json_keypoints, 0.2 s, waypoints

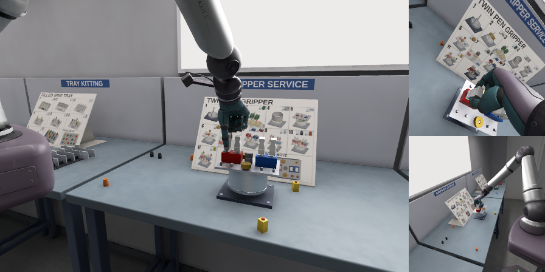R 560 -133 156, 0 0 -100, 96 29 0, 9, tips 16 31 125, 16 64 125, 7 45 63, -10 43 56, -22 42 51. Base. Camera 38 -441 311, 78 59 -23, 60 -80 1
{"arm": {"points": [559.8, -132.5, 275.6, 546.3, -137.1, 155.6, 573.7, -128.9, 155.6], "thumb": [15.8, 30.6, 124.6], "index": [15.9, 64.1, 125.3], "middle": [6.8, 44.5, 63.0], "ring": [-10.3, 42.9, 55.6], "little": [-22.3, 41.6, 50.6]}, "base": [0.0, 0.0, 0.000]}

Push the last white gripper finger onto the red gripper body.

{"arm": {"points": [559.8, -132.6, 275.1, 550.4, -136.0, 155.1, 569.6, -130.3, 155.1], "thumb": [18.4, 49.7, 118.6], "index": [18.5, 46.1, 119.3], "middle": [6.8, 44.6, 62.9], "ring": [-10.7, 42.3, 56.2], "little": [-21.5, 41.6, 51.4]}, "base": [0.1, 0.0, 0.000]}
